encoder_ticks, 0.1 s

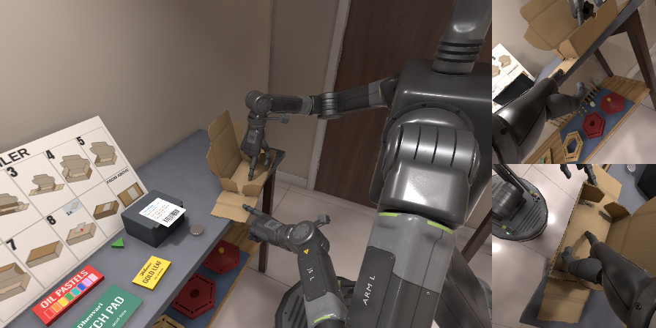R joints 59 28 -61 93 63 -98 -32, 448 -143 836, -3 -53 -84, 5 84 -54, 6, tips 54 74 94, 29 151 86, 5 40 64, -10 37 59, -24 37 54. L joints -1 50 -54 129 -27 -48 66, 312 131 744, 32 -12 -94, -88 32 -35, 6, tips 56 -74 94, 24 -149 89, 5 -40 64, -10 -38 59, -21 -37 54. Torso joints 284. Base. Camera 98 631 1364, 40 -74 -55, -88 -48 1
2717,2364,1357,3105,2764,935,1687,6,54,74,94,29,151,86,5,40,64,-10,37,59,-24,37,54,2038,2621,1431,3520,1742,1499,2804,6,56,-74,94,24,-149,89,5,-40,64,-10,-38,59,-21,-37,54,284,0,0,2048

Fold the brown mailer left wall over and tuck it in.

2718,2363,1353,3103,2761,932,1686,1,55,74,94,36,140,100,5,40,64,-10,37,59,-24,36,55,2055,2617,1422,3515,1781,1479,2784,0,57,-75,93,32,-138,102,5,-40,64,-10,-37,59,-21,-37,55,284,0,0,2048
